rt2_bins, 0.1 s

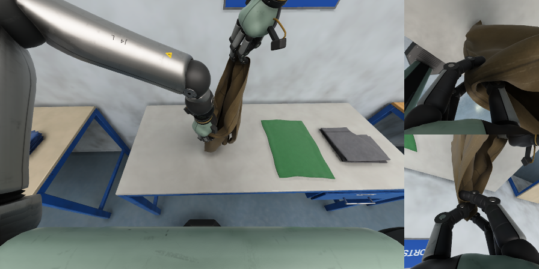R 573 -114 1401, 40 18 -90, -45 89 -1, 0, tips 0 -2 142, 23 -13 140, 0 11 150, -23 -12 140. L 479 -26 1125, 24 -13 -96, 66 -70 26, 0, tips 0 -1 142, 23 14 139, 0 -12 151, -23 14 140. Base. Head 0 52. Camera 131 -1 1577, 61 0 -79, 0 -100 0

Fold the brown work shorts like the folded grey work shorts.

0 128 128 127 127 127 126 255 128 128 128 128 128 128 128 128 128 128 128 128 129 134 133 130 127 124 255 128 128 128 128 128 128 128 128 128 128 128 128 128 128 128 128 128
